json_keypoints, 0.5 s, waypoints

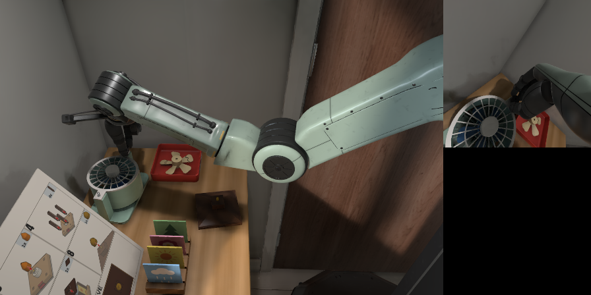R 752 -238 864, 2 2 -100, 23 -97 -1, 14, tips 20 39 148, 31 73 150, 8 72 149, -13 50 71. Base. Camera 468 411 1426, 3 -76 -65, -100 -4 0
{"arm": {"points": [749.0, -240.3, 983.7, 747.7, -221.3, 864.0, 755.5, -254.8, 863.5], "thumb": [19.5, 39.2, 148.1], "index": [30.7, 73.0, 149.7], "middle": [7.9, 72.3, 149.3], "ring": [-13.3, 50.4, 71.4]}, "base": [0.0, 0.0, 0.000]}

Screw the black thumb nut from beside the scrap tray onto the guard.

{"arm": {"points": [748.8, -240.0, 984.3, 750.3, -228.0, 864.5, 752.8, -248.2, 864.3], "thumb": [20.6, 42.1, 148.1], "index": [30.4, 71.4, 149.5], "middle": [8.9, 72.3, 149.3], "ring": [-13.3, 49.8, 72.5]}, "base": [0.0, 0.0, 0.001]}
